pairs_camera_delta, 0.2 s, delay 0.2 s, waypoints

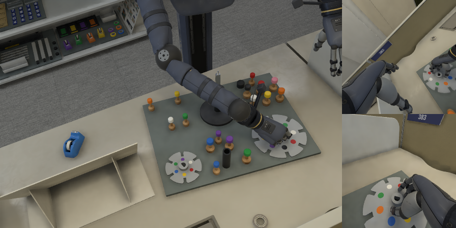R 388 66 1202, 42 23 88, 76 45 -47, 28, tips 15 17 125, 15 77 125, 6 43 74, -10 41 66, -22 39 59. L 479 -167 1036, 10 63 77, -21 -74 63, 96, tips 15 12 123, 21 -106 124, 4 -106 125, -13 -107 122, -28 -104 102. Camera 1045, -10 -63 -77

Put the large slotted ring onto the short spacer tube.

R: position x=+1 y=+1 z=+1 rotation rx=+0.3 ry=-0.5 rz=+0.4 grip=-5 thumb thumb_x=+0 thumb_y=+6 thumb_z=-1 index index_x=+0 index_y=-4 index_z=+0 middle middle_x=+0 middle_y=+0 middle_z=-1 ring ring_x=+0 ring_y=+0 ring_z=+0 little little_x=+0 little_y=+0 little_z=+0 | L: position x=+0 y=+0 z=-1
